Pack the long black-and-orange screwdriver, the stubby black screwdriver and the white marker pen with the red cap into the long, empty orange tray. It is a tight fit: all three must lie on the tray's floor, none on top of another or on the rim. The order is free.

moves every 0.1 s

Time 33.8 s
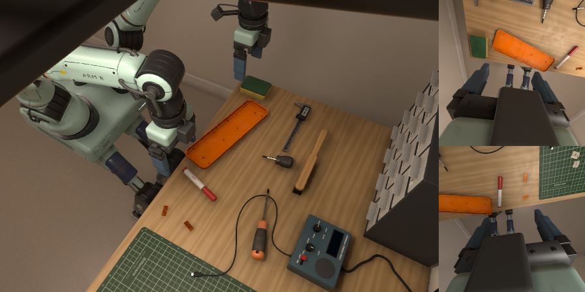C555 R476649346500600499450499414094e405599368 L520645415500600500451500413094e467601465

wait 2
R500501500e499496499 L500501500e500496501
Re499492499 Le500491503
Re498486498 Le500485504
R500501500e497481498 Le500480505
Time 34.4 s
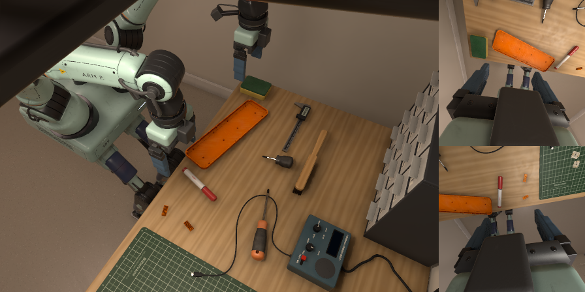C555 R476649346500600499450499414094e404597368 L520645415500600500451500413094e467599466

Re497476497 L500501500e501475506
Re498472497 Le502470507
R500501500e499469496 Le502467507
Re500467495 L500501500e503465506
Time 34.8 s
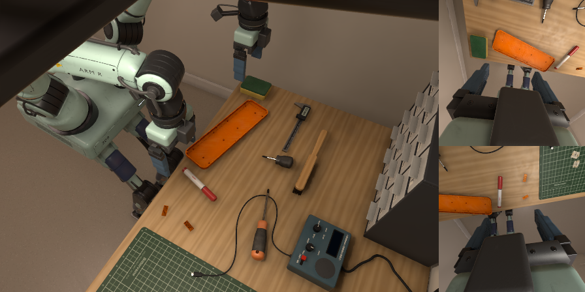C555 R476649346500600499450499414094e404590367 L520645415500600500450500413094e468591468

Re501465495 Le504463504
Re502464494 Le505462504
R500500500e503465494 Le506463503
Re504467494 L500499500e506466502
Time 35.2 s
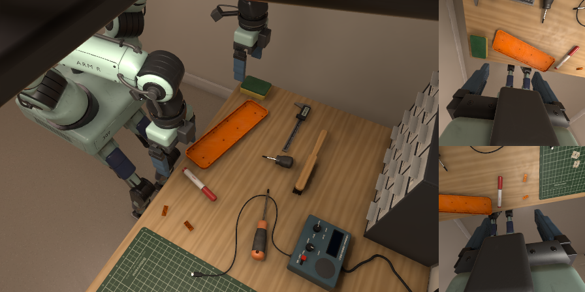C555 R476649346500600499450499414094e404579366 L520645415500600500451500413094e469580469

R500499500e504471494 Le506470501
Re504476495 Le506475500
R500498500 L500499500
Re502488497 Le504487500
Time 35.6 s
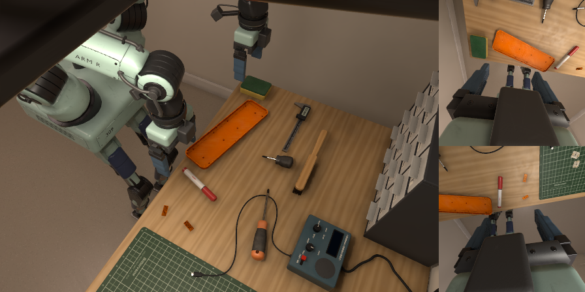C555 R476649346500600499450499414094e405571364 L520645415500600500451500413094e471571469

hold
hold
hold
hold
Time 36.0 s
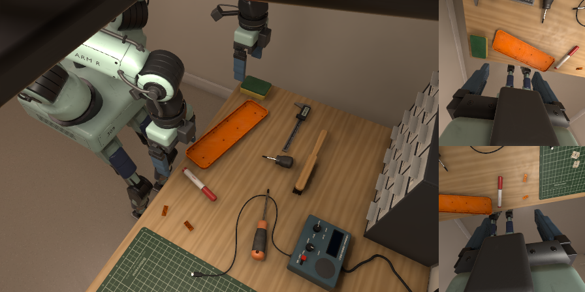C555 R476649346500600499450499414094e406569364 L520645415500600500451500413094e471570469

hold
L504502494500500500496
L509507486500499499489
L516514474499498498500
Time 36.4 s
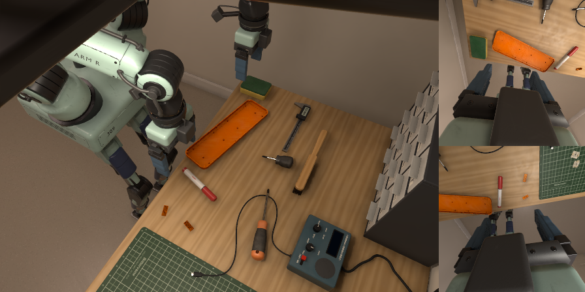C555 R476649346500600499450499414094e406569364 L521645414500600500451500413083e472570468

L521520465499498497493
L524524460498497497500
L525527458498497496493
L526528458498496496500
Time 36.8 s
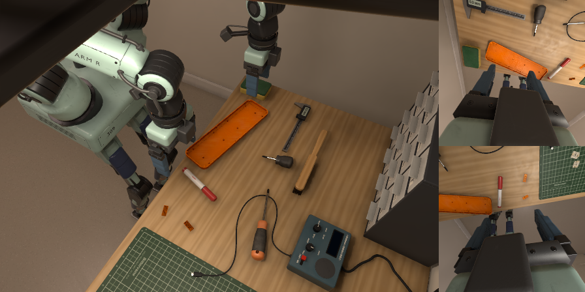C555 R476649346500600499450499414094e406569364 L528652403503600499453500412069e478576458

R500500500 L526529459498496495493
L526530460498496495500
L526532460497496495494
L525534462497496495500
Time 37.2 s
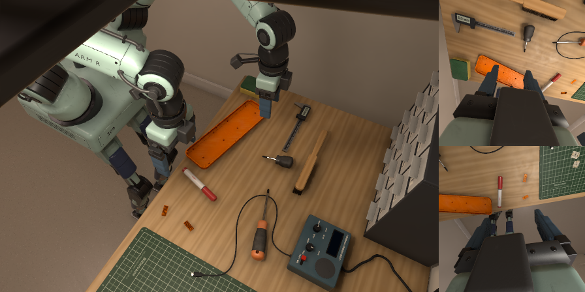C555 R476649346500600499450499414094e406569364 L535661390508600497457501410056e483585447

L525536464497496495500
L524538466498496495500
L523541469498496495500
L521542474498497496500
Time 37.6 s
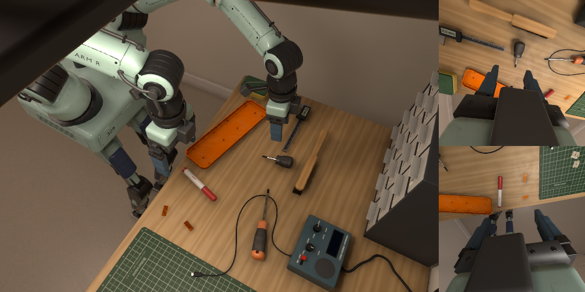C555 R476649346500600499450499414094e406569364 L542672379513599495461501408056e487596436

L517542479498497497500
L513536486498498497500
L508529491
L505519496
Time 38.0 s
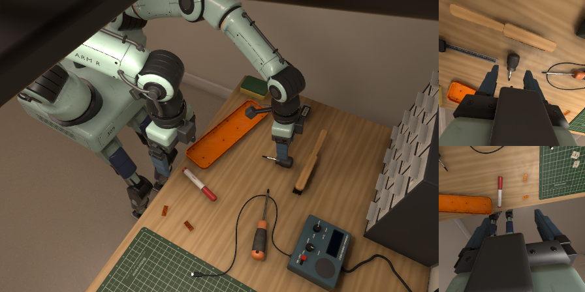C555 R476649346500600499450499414094e406569364 L547684374516599494463500407056e489606431

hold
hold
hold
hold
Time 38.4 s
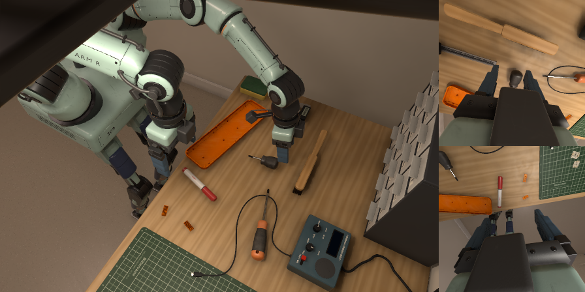C555 R476649346500600499450499414094e406569364 L547687373516598494463500407056e489608430

hold
L499500500
L495500500500501500500
L490500499500502500500
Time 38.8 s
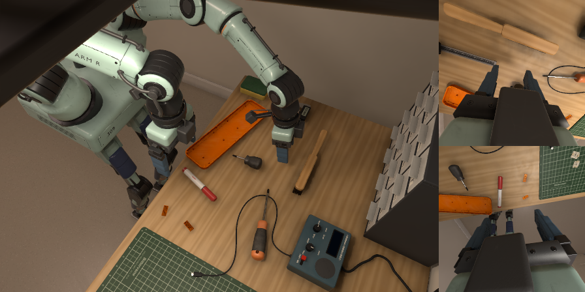C555 R476649346500600499450499414094e406569364 L547687373516598493463500407056e489607430

L482500498501504501500
L476501498501506502500
L472504497501507502500
L472509497501507502500
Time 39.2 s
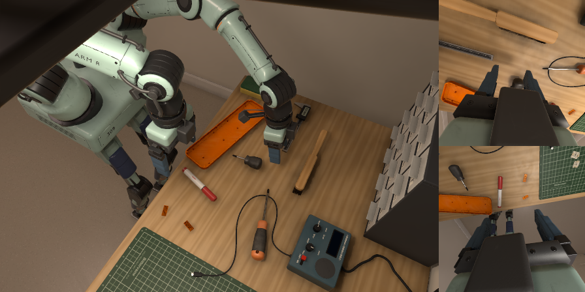C555 R476649346500600499450499414094e406569364 L541687373515599493459500409056e488604431

L478516497501506502500
L485522498
L492526498
L496526498
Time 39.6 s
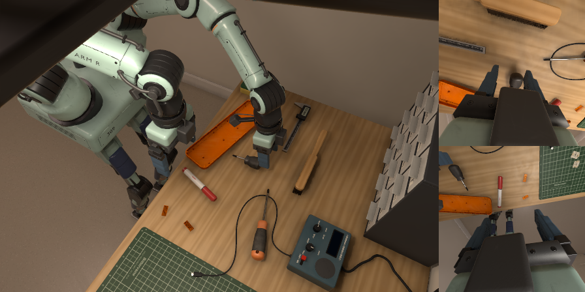C555 R476649346500600499450499414094e406569364 L535693372513599494454500411056e487603430

L499522498
L500517499
L500512500
hold
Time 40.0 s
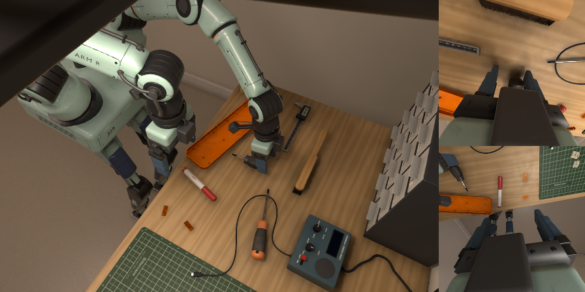C555 R476649346500600499450499414094e406569364 L535699372513599494454500411056e487606429

hold
hold
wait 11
L498499497
L495499495
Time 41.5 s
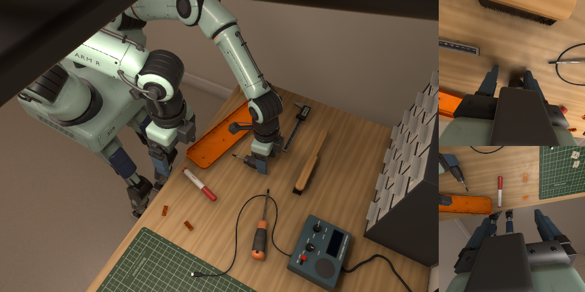C555 R476649346500600499450499414094e406569364 L535699372513599494454500411056e488607429

L489499495
L484500497500501500500
L482500501
L483500503
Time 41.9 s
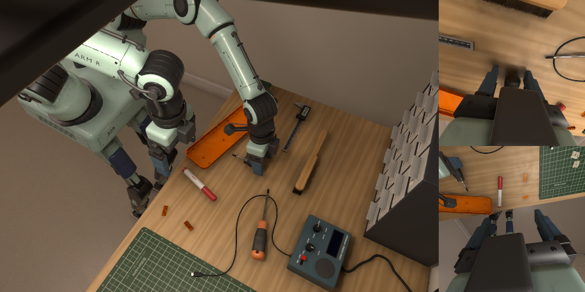C555 R476649346500600499450499414094e406569364 L531699371513599494453500412056e486605428

L486500504
L489500504
L492500503
hold
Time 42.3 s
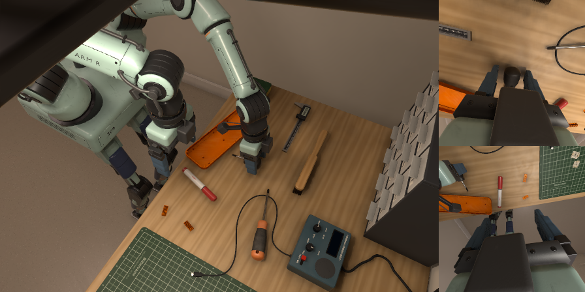C555 R476649346500600499450499414094e406569364 L527699372513599493453500412056e484602429

hold
hold
hold
L500500500500500500494
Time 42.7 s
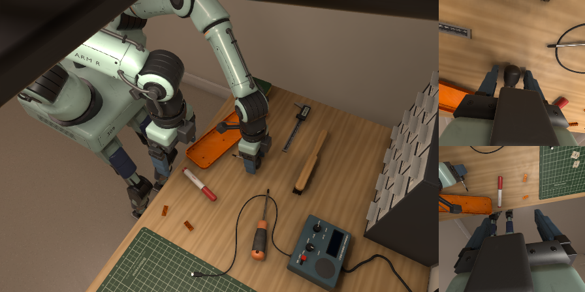C555 R476649346500600499450499414094e406569364 L527699372513599493453500412056e484601429

hold
L500500500500500500494
hold
L500500500500500500494
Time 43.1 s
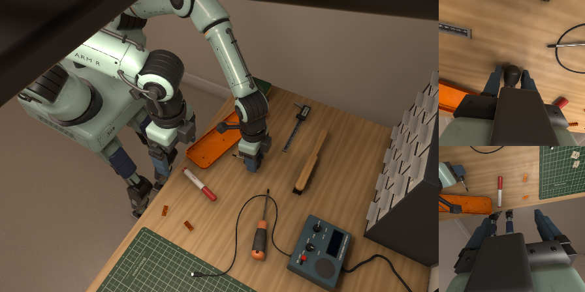C555 R476649346500600499450499414094e406569364 L527699372513599493453500412044e484601429

hold
L500501500500500500494
hold
L500501500500500500494
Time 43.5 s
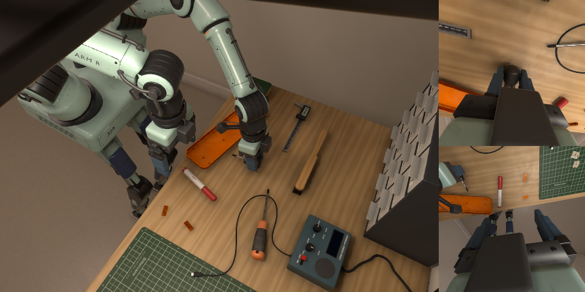C555 R476649346500600499450499414094e406569364 L527699372513599493453500412035e484601429

hold
hold
L500493501
L500485503500499500500
L500475509500495500500
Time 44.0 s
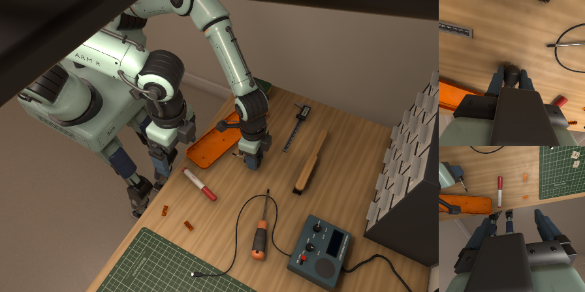C555 R476649346500600499450499414094e406569364 L527697373513599493453500411035e484600429

L500468515500489500500
L499469520500484500500
L499473523500480500500
L498478524500479500500
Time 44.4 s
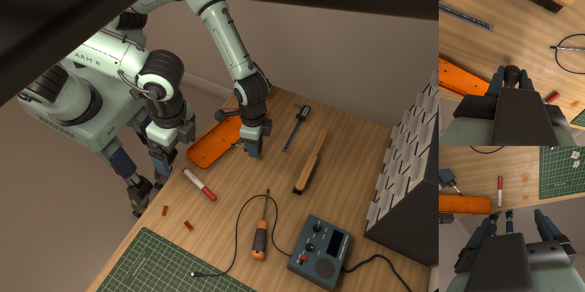C555 R476649346500600499450499414094e406569364 L526688378514599495468500405035e482593433

L499482524500478500500
L498485524500478501500
L498487525500478501500
L498490525501478501500
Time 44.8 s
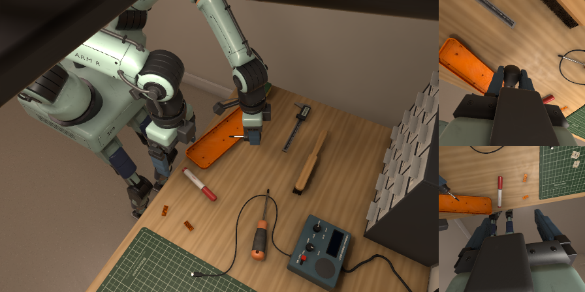C555 R476649346500600499450499414094e406569364 L526683386514599498491500400035e479587437

L498491525501478500500
L498493524500478500500
L497495524500478500500
L498495524500478500500
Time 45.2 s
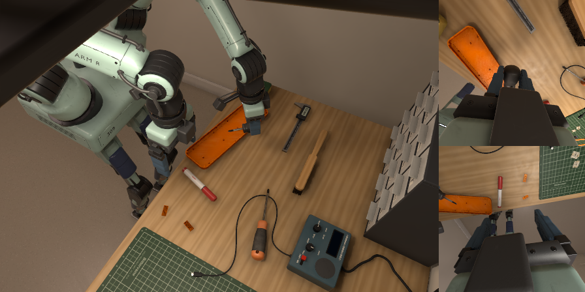C555 R476649346500600499450499414094e406569364 L525681393514599502514500401035e476583439

L498497524501478500500
L498498525500478500500
L498499525500478500500
L498501527500478500500
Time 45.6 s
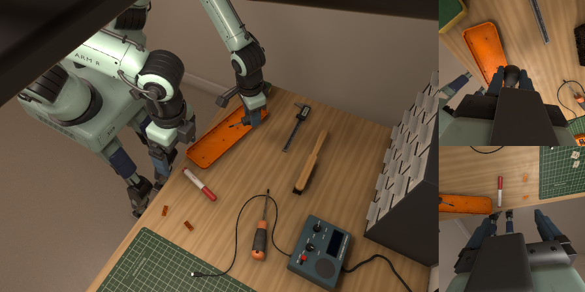C555 R476649346500600499450499414094e406569364 L525681401513599505537500407035e474581441

L499501527500478500500
L499503529500478500500
L498506530500478500500
L497510532500478500500
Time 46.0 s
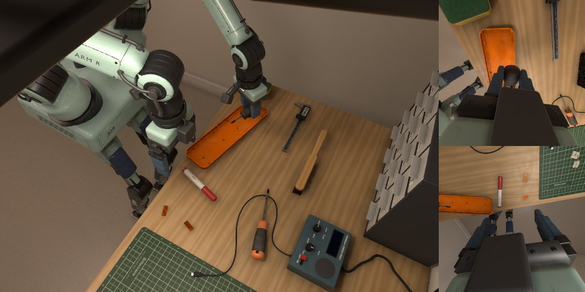C555 R476649346500600499450499414094e406569364 L524682410512599508557500418035e473579444

L497514533500478500500
L498520531500483500500
L498524528501488500500
L499525520501493500500
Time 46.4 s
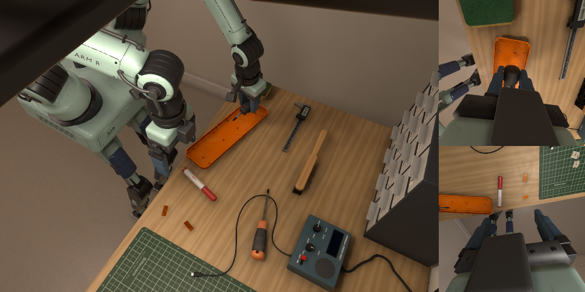C555 R476649346500600499450499414094e406569364 L524688419510599510571500430035e474578445

L500522512
L500515505
hold
hold
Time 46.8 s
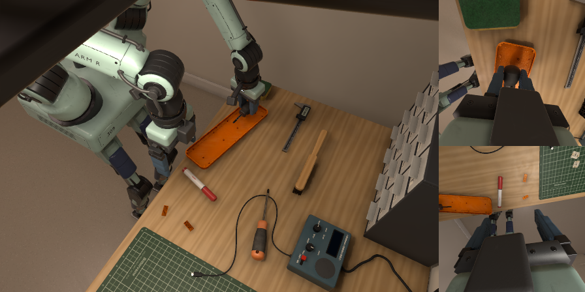C555 R476649346500600499450499414094e406569364 L524693421510599511573500431035e476580443

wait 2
L500500500
L500502500
L500504500
L500506500499500500500
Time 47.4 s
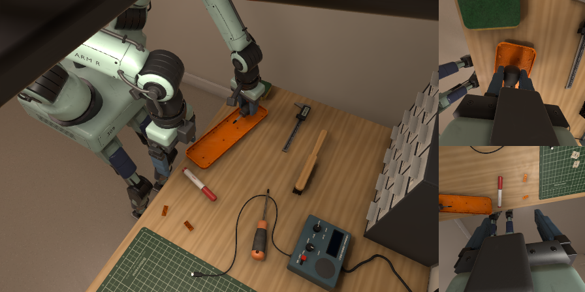C555 R476649346500600499450499414094e406569364 L524693421510599511572500431035e476581443

L500507500
L500507500
L500507500
L500506500
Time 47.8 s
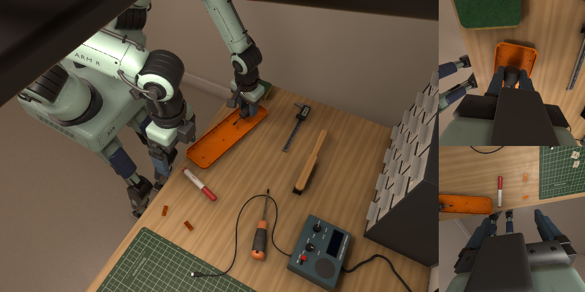C555 R476649346500600499450499414094e406569364 L524696421510599510572500431035e477582443

L500505500
L500504500
L500504501
L500503501
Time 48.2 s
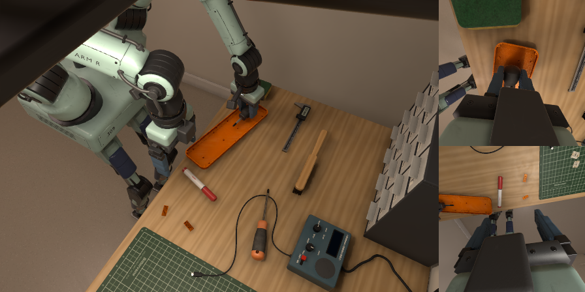C555 R476649346500600499450499414094e406569364 L524697421510599510572500431035e477582442

L500503501
L500503500
hold
L500502500
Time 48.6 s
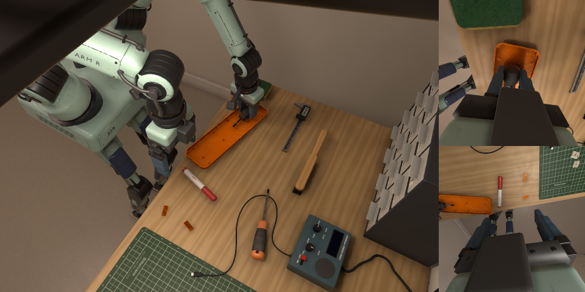C555 R476649346500600499450499414094e406569364 L524698421510599510572500431035e478583442

L500502500
hold
L500500500
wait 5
L500500500500500500514
L500500500500500500508
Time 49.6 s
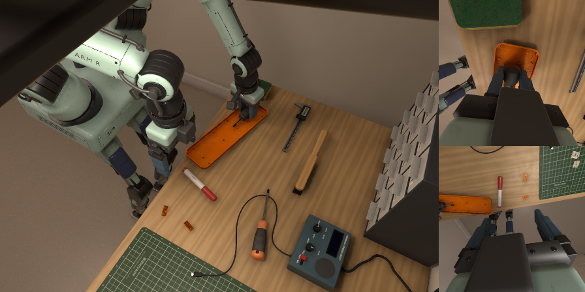C555 R476649346500600499450499414094e406569364 L524698421510599510572500431048e478583442

hold
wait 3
L500493500
L500484500
L500471500
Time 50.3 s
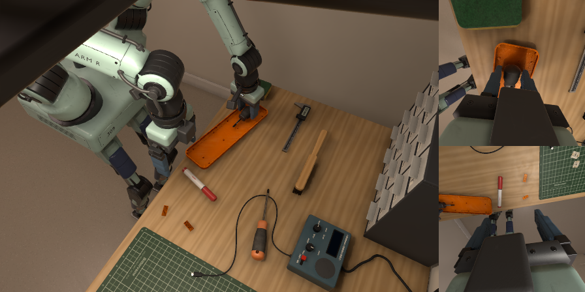C555 R476649346500600499450499414094e406569364 L524696421510599510572500431043e477582442

L500461501
L501455503
L502452506501500500503
L503453511
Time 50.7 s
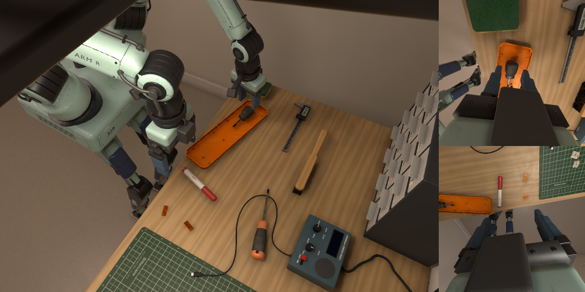C555 R476649346500600499450499414094e406569364 L524684422510599510572500431046e473576448

L505455515500500500506
L506459521
L508463527500500500506
L510467532
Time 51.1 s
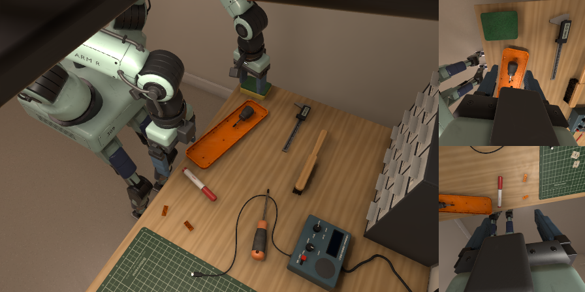C555 R476649346500600499450499414094e406569364 L526671427510599510572499431058e469571457

L512470536500500500505
L513474537
L511479536500500501503
L509484531
